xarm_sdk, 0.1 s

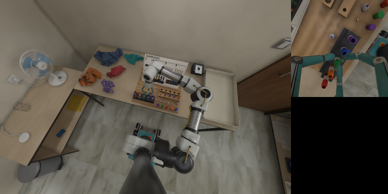R 484 103 159, 0 0 -100, -100 -3 0, 25, tips 0 -19 199, 16 10 199, -16 10 200. Base. Camera 115 15 999, 34 11 -93, 29 -96 0
arm.set_servo_cartesian([483.5, 103.5, 159.0, -179.9, 0.3, -88.1])
arm.set_gripper_position(122)
arm.move_thumb(0.0, -19.4, 199.1)
arm.move_index(16.0, 9.6, 198.9)
arm.move_middle(-16.4, 9.6, 199.6)
base.move(0.0, 0.0, 0.0)

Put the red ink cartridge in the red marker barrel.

arm.set_servo_cartesian([504.8, 41.5, 167.5, -180.1, 0.1, -88.1])
arm.move_thumb(0.0, -19.1, 199.1)
arm.move_index(16.2, 9.9, 199.0)
arm.move_middle(-16.8, 9.7, 198.8)
base.move(0.0, 0.1, 0.0)
